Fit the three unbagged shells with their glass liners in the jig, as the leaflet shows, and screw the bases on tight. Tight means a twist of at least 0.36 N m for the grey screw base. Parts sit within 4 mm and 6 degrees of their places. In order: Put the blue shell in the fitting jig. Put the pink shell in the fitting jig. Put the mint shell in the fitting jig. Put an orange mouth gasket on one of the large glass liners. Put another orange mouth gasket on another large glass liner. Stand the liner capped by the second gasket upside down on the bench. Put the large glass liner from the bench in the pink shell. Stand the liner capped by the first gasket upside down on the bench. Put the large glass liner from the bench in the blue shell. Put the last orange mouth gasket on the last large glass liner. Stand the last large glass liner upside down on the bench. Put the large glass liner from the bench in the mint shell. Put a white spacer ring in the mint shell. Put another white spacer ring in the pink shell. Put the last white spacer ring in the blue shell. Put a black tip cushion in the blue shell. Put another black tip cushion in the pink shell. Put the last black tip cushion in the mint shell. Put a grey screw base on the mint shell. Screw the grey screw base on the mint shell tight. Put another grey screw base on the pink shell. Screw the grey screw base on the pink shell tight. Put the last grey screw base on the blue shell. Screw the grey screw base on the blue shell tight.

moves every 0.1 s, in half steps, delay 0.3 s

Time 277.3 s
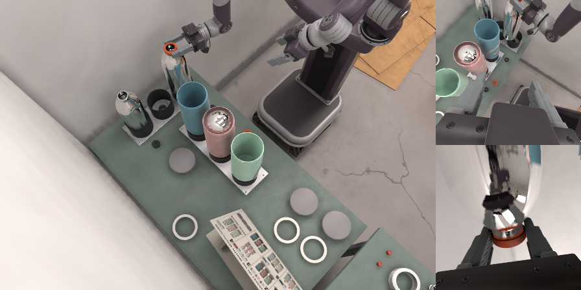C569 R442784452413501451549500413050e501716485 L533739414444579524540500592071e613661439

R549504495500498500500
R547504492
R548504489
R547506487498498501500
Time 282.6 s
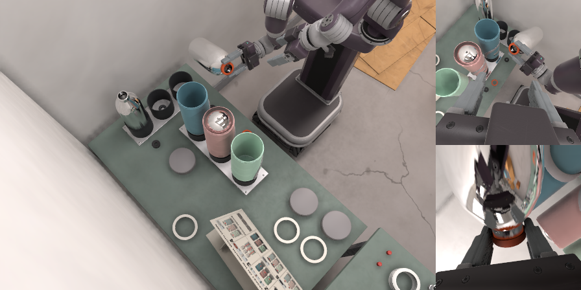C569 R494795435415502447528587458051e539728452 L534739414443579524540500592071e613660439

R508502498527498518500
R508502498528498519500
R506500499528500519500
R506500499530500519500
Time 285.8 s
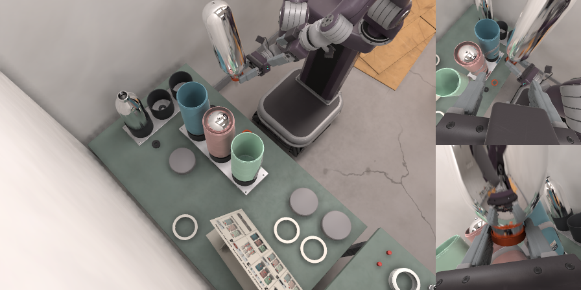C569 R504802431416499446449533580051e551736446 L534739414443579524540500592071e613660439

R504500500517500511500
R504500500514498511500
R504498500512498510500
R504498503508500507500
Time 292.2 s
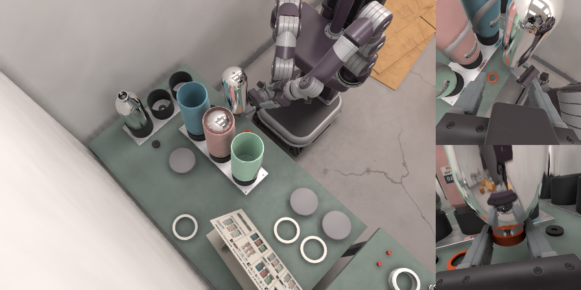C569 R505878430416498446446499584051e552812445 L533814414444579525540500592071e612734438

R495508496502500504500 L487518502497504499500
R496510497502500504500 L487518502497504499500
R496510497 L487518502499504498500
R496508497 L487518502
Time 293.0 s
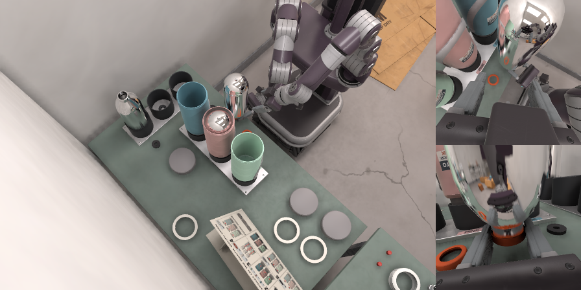C569 R503883428416496446447493584051e550818445 L527822414448581527545500589071e603737433

R499510498 L489516501
R499506498 L492512502500502500500
L495506503
R501498502 L499502503
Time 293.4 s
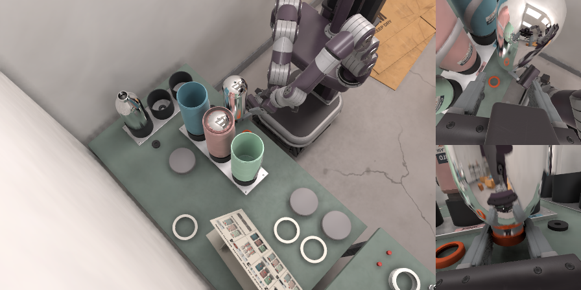C569 R502886427416496447447493584051e549821445 L524826414449582528548500587071e599739431

hold
hold
hold
hold
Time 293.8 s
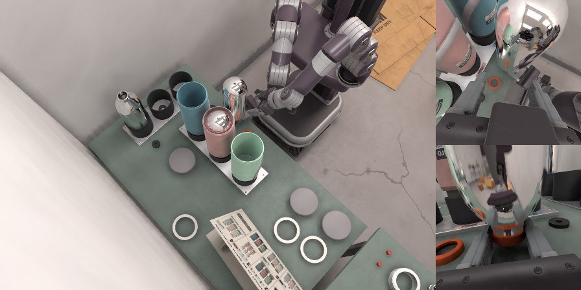C569 R502887427416496446447493584051e549822446 L523829414450582528549500587071e598741430

hold
L499496503
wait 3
R501498502
R501500502
R501502502 L501498502499500498500
R501502502
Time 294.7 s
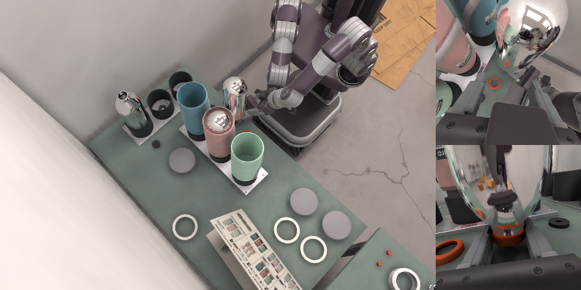C569 R502887427416496446447493584051e549822446 L522828414450582528549500587071e598741430

R501502502
R500502500
R500502500
hold
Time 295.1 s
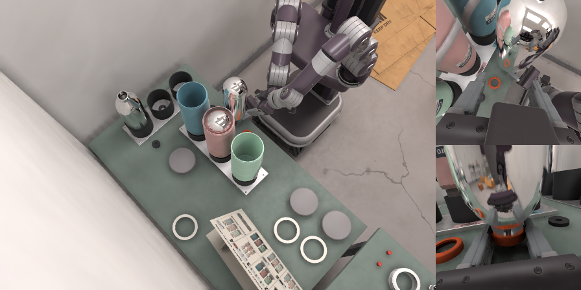C569 R502888427416496446447493584051e549823446 L522828414450582528549500587071e597741430

R503500501
R503500501
R501502502
R499502503
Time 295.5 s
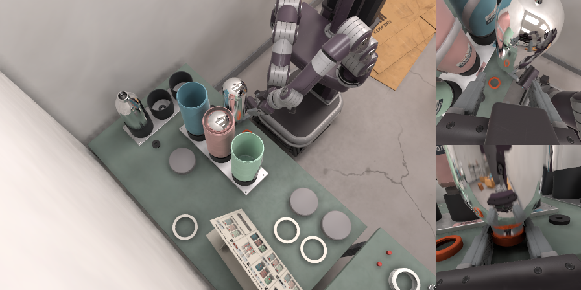C569 R502889427416496446447493584051e549824446 L522828414450582528549500587071e597741430

R501496502
hold
hold
hold
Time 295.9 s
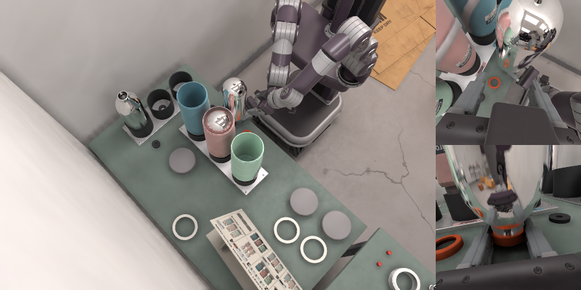C569 R502889427416496446447494584051e549824446 L523828414450582528549500587071e597741430

hold
hold
R498498501500500500536
R498496501
hold
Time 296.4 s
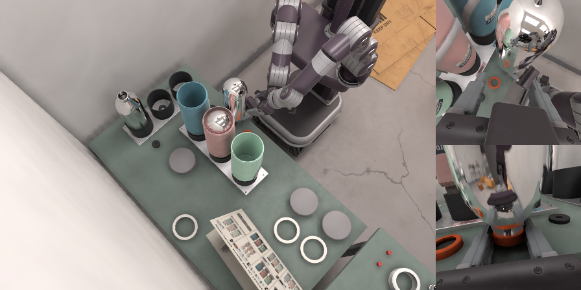C569 R502889427416496446447493584051e549824446 L522828414450582528549500587071e597741430

hold
hold
hold
hold
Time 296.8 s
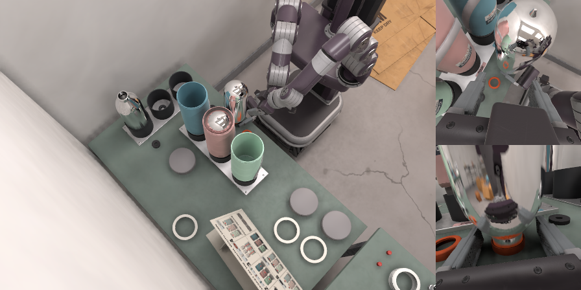C569 R502889427416496446447493584087e549824446 L523828414450582528549500587071e597741430

hold
hold
R507500505501500497500
R516500510503500492500 L499498503
R526498516505500484500
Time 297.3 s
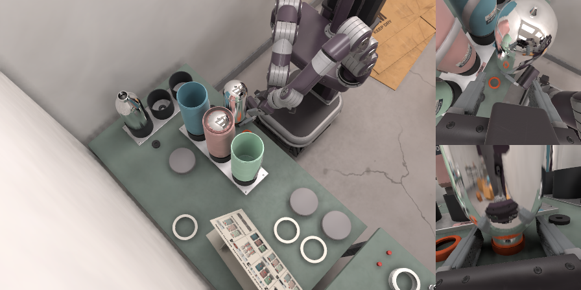C569 R502889427416496446447493584087e549824446 L523828414450582528549500587071e597741430

R533496521506500477500 L500498504
R535496520507500474500 L498498505499502498500
R532494519509500473500
R526494520510498472500 L497498504
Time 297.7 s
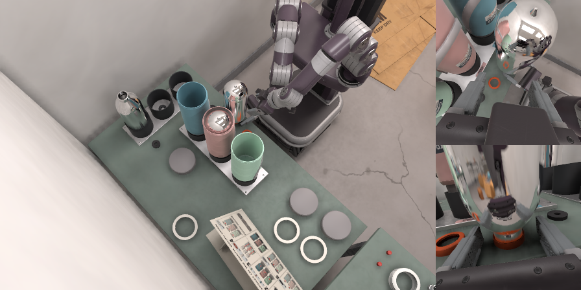C569 R505889429416503446446495584087e552821445 L522828414450582528549500587071e597741430

R522492520510498470500 L497498504
R519488520510496470500 L497498504499500498500
R517486520510496470500 L497496504
R514484520510496470500 L496496505497502499500
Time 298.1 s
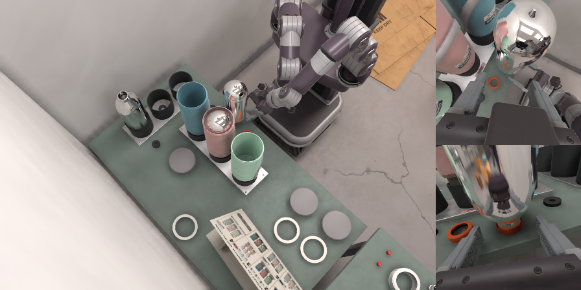C569 R512888433419523446445500583087e558810445 L522828414451583528550500587071e597741430

R512480519508496471500 L496498505
R510476515506494472500
R506472512507494474500 L498498505
R503468510508492476500 L498498505499500498500
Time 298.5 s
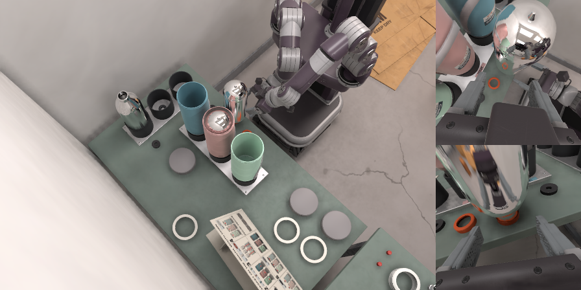C569 R515886437428543446443507582087e556796446 L521828415452583528551500586071e596741430

R498464510507488478500 L498498505
R493452513506482481500 L498498505500502500500
R490442516507476483500e441404591 L498498505500502500500
R489436517508472485500
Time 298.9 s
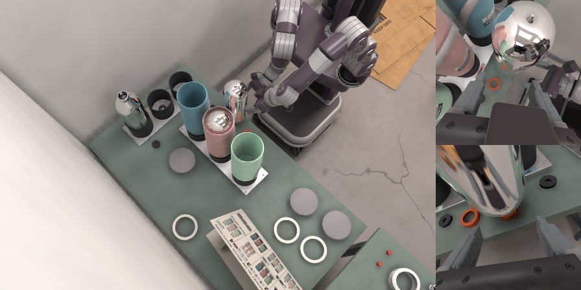C569 R517880440440559446441514580087e548780452 L520828415453584528551500586071e596741431

R488432520508468489500e468404626 L500498504499500498500
R486432521507468492500 L497498504e493494499
R486438521506468495500e505432612 L497498504
R485442514505470497500 L497498504497502499500e493494499
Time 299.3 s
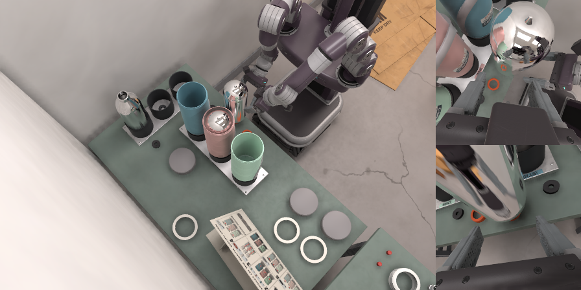C569 R515869443457569441431518571087e536761469 L520828416454584528552500586071e596742431

R485452514507472501500e525462579 L500500504
R485450510505472502500 L497496504e495494498
R485456510505472504500e522478552
R482454505503470505500 L498496501e492492497
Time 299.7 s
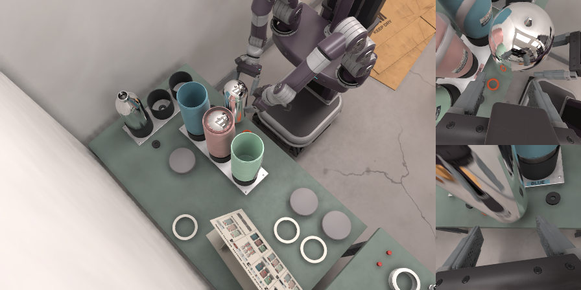C569 R512856447474573437418518554087e535746492 L519829417455585528552500585071e595742431

R484460504503470505500e511488530 L499500503499502498500
R482458500503472505500 L497496504499502498500e493496499
R483464502503470505500e505492518 L498500505
R485464501501470506500 L497496504
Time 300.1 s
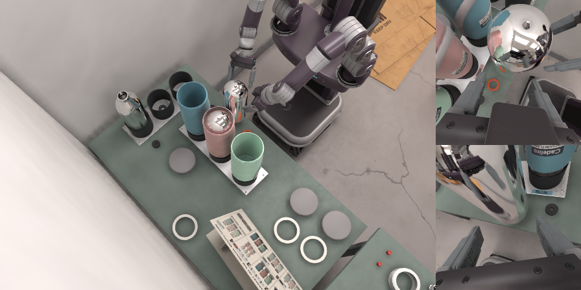C569 R509847448486575435408514536087e538740502 L519828417455585527552500585071e595742432

R487470502504470507500 L499502503
R486470498504470507500 L499498503499502498500
R483476497503472505497
R482480496503472505507 L499498503
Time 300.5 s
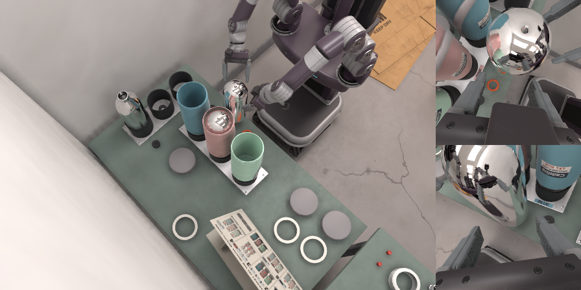C569 R505839448497575434402509515087e539737506 L518828418456586528553500585071e594742432

R479480495503472505497 L499498503
R478482493505472504500 L499498503
R478482491505470504497 L499498503499502498500
R480484488503470505500 L499498503
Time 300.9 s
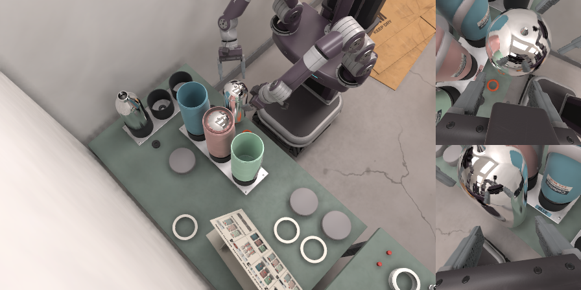C569 R501833448508577437400505493084e537737507 L517828418457586528554500584071e593743432

R483486489504472507500 L499498503
R486488489505474506500 L500498504
R490492489507474505495 L500496504
R501496484510476506500 L500496504499500498500
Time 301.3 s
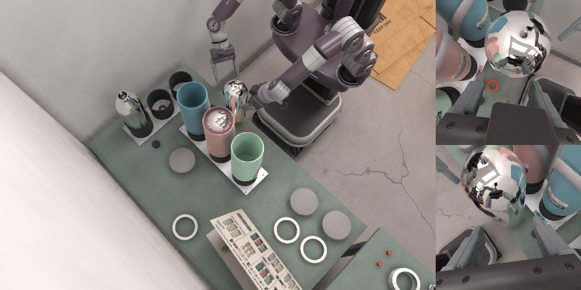C569 R496830446519579442404502471078e532739504 L516828419458587528555500584071e593743432

R510496479511478508500 L499498503
R513496482510484506500
R512498487506490504500 L501498502500502500500
hold
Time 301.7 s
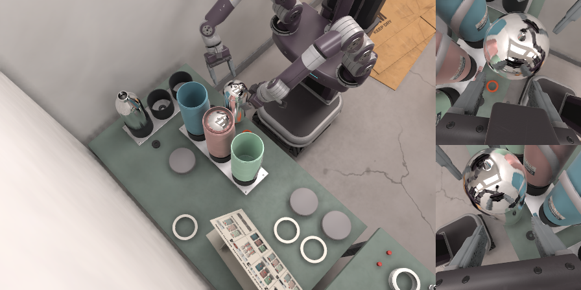C569 R494829443526583451412500453073e529742500 L516828420459587527555500584071e592743432

hold
hold
R505498497500500500500 L499498503
R507498496 L496500506
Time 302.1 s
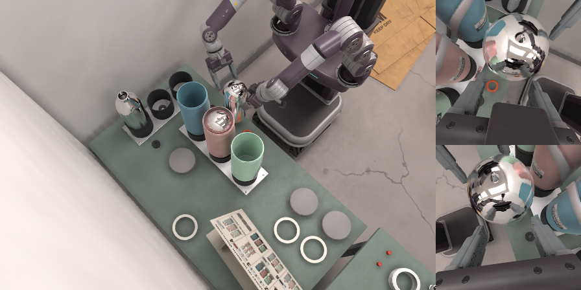C569 R496828440527587458416500446073e529742498 L516828420459587528555499583071e592743432

R506498495 L496500506
R507500496 L496498506
R507500496 L498498505
L499498503
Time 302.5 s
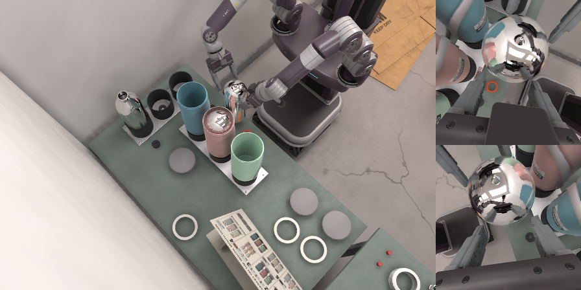C569 R496828440527587458416500446073e529742497 L515828421459587528555499583071e592743432

L501498502
R503498501 L501498502
hold
hold
hold
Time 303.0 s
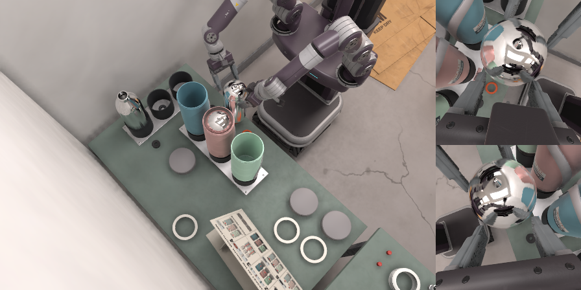C569 R497829439527587458416500446073e530742497 L514828421459587528555499583071e591743433

hold
R502498499
R502500499 L502500499
hold
L503498501
L503498501
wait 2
R504498498 L501498502
R508498494 L496498506
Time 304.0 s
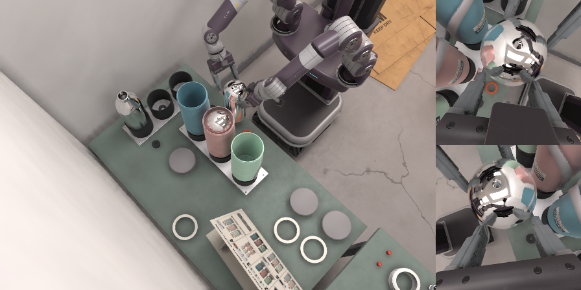C569 R497829439527587458416500446073e530742497 L514828421459587528555499583071e591743433

R512498492 L494498510
R513498491 L490498512
hold
R512500492498498496497
hold
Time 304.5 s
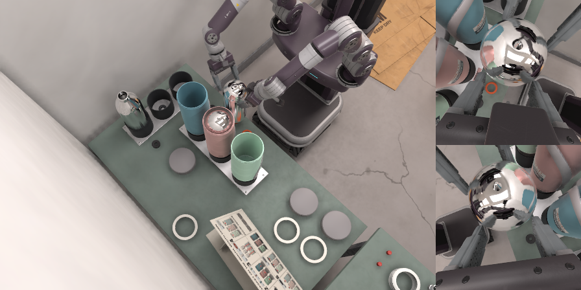C569 R498829438526587458416500446074e530742497 L514828422460587527555499584073e591743433

hold
R514500493
L493500513502500504500
R513500491
R513500491498500496500
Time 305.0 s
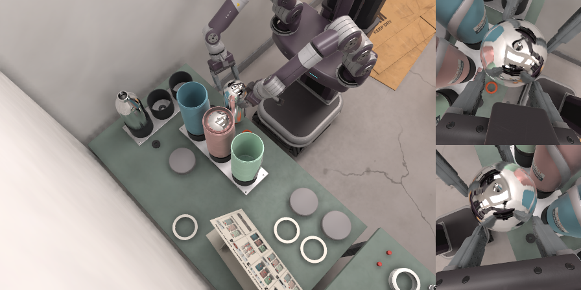C569 R498829438526587458415500447075e530742497 L514828422460588526555499584073e591743433

hold
hold
R513500491
R513498491 L492498511
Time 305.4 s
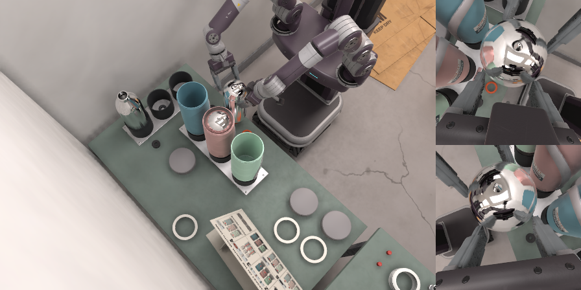C569 R498829438525588459415500447075e531742497 L514828422460588526554500584074e591743433

L492496511502500504500
R513494491 L492494511
L490492512
R513492491 L492490511
R513492491 L492490511502502504500
R513492491 L492492511
R513492491 L492492511
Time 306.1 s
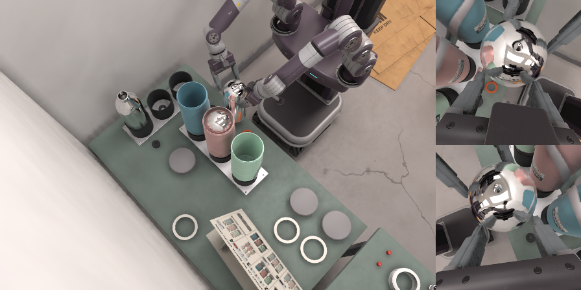C569 R498828438525588459415500448075e531742497 L514828422460588526553500585074e591743434

hold
hold
hold
hold
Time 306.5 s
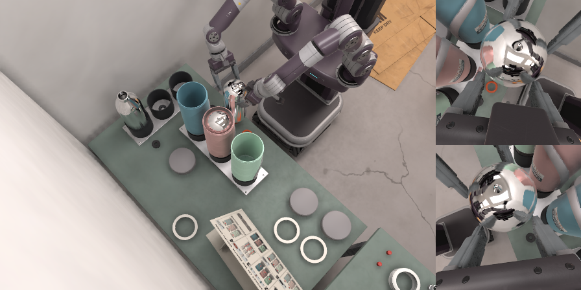C569 R498827438525588459415500448075e532741497 L514827422460588526553500585074e592743434

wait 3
R512496494e495498496 L491494513e494498501
R512490494 L491490513
R513484491e497488495 L492484511e494488501
R513478491e497480495 L492476511e493480499
R513470491e497472495 L492468511e493472499
R513464491e497468495 L492464511e496470500
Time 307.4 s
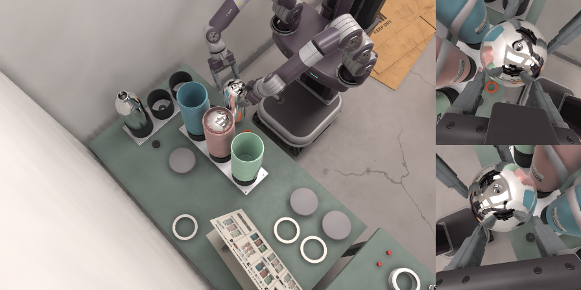C569 R498826438525588459415500448075e532740497 L514826422460588525553500585074e592742434

R513458491e497464495 L492458511e496464500
R513452491e498460496 L492452511e496460500
R514448493e501458497 L492446511e498458501
R513446491e501458497 L492446511e498458501
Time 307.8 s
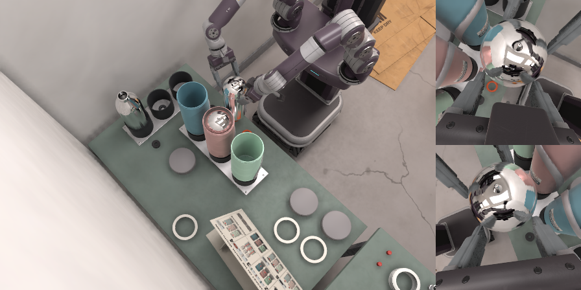C569 R498820438525588459415500448075e531734497 L514820422460588525553500585074e592736434

R513450491e498460496 L492448511e498460501
R513456491496496497500e498462496 L492456511e496462500
R513458491e497462495 L492456511e496462500
R514458493e497462495 L493456513e496460500
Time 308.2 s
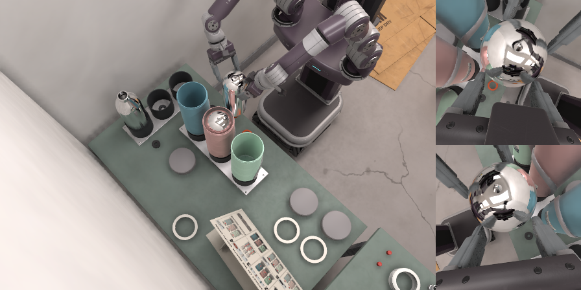C569 R498810438525588459414500448075e532725498 L514810422460588525553500585074e592726434

R514460493e495462496 L493456513e496462500
R513458491e497462495 L492456511e496462500
R513454491e497462495 L492452511e496462500
R513456491e498462496 L492456511e496462500
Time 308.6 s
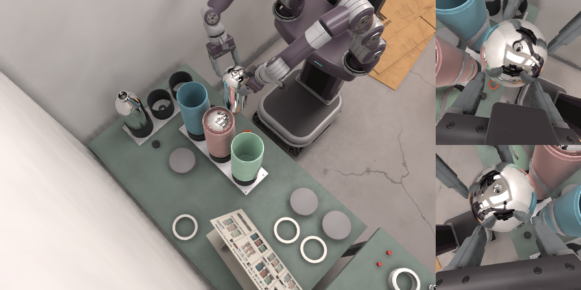C569 R498801438525588459414500448075e532716498 L514801422460588525553500585074e592717434

R514460493e497462495 L493458513e493462499
R514460493e495462496 L493458513e493462499
R513456491e497462495 L492454511e496462500
R513456491e497462495 L492454511e496462500
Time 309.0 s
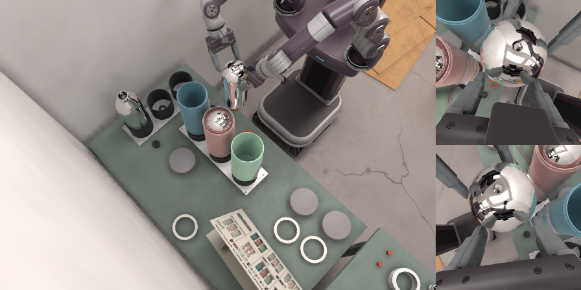C569 R498792438525588459414500448075e532707498 L514792422460588525553500585074e592709434

R514458493e497462495 L492456511e496462500
R514458493e497462495 L493456513e494462501
R514458493e497462495 L492456511e496462500
R513458491e495462496 L492456511e493462499
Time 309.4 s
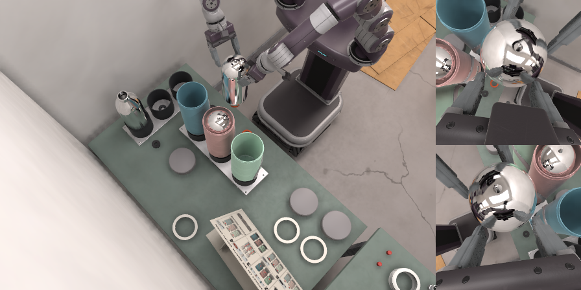C569 R498783438525588459415499448075e532698498 L514783422460588525553500585074e592700434

R513456491e497462495 L492454511e496460500
R514456493e497462495 L493454513e496462500
R514458493e497462495 L493456513e496462500
R514456493e497462495 L493454513e496462500
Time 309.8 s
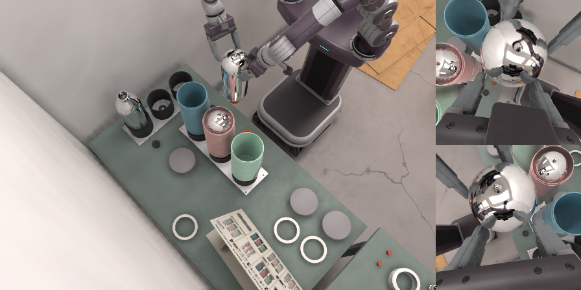C569 R498775438524588458414499448075e532689498 L514775422460588525553500585074e592691434

R513456491e497462495 L492454511e495462498
R513456491e497462495 L492454511e495462498
R513460491e497462495 L492458511e493462499
R514458493e497462495 L492456511e495462498
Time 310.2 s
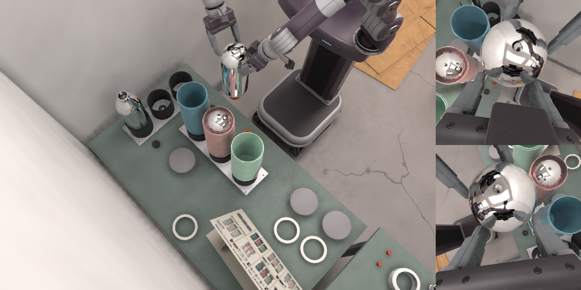C569 R498765438525588459415499448075e532680498 L514765422460588525553500585074e592682434

R514458493e497462495 L493456513e496464500
R514458493e497462495 L493456513e496464500
R514456493e497462495 L493454513e496462500
R514456493e497462495 L494454510e495462498
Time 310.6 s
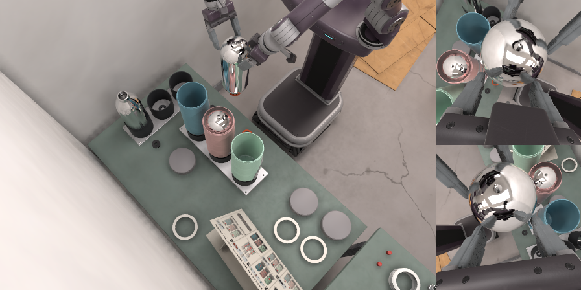C569 R498756438525588458414499448075e532672498 L513756422460588525553500585074e592673434

R513458491e497462495 L494456510e495462498
R513458491e497462495 L492456511e493462499
R514458493e497462495 L493458513e493462499
R514458493e497462495 L493456513e496462500
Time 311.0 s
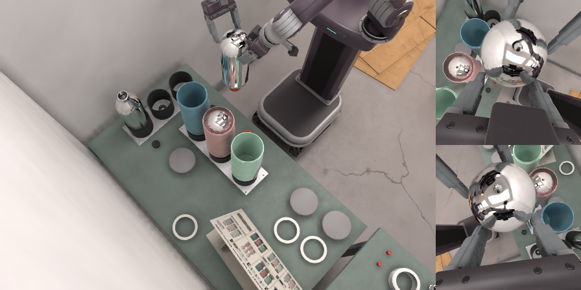C569 R498748438525588458414500448075e532663498 L514747422460588525553500585074e592664434

R514460493e495464494 L495458512e495462498
R516464492e494464492 L495462512e492464497
R513472491e494468492 L492470511e490468498
R513478491e495478494 L492476511e492478497
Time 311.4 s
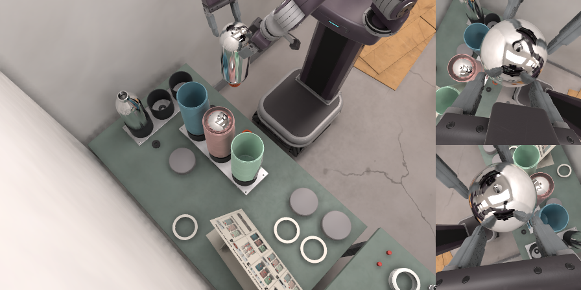C569 R498739438524588458415499448075e532654498 L513739422460588525553500585074e592656434

R514486493 L493484513
hold
hold
hold
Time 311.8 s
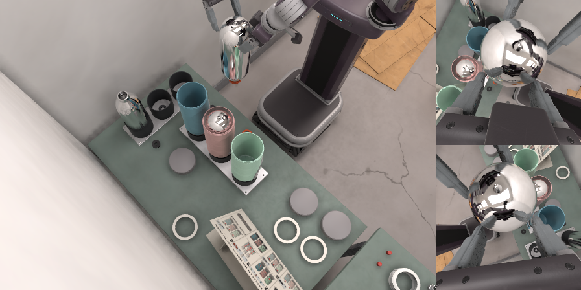C569 R498733438525588459415499448075e531647497 L513733422460588525553500585074e591648434

hold
hold
B502499500
B503499500
B504498500
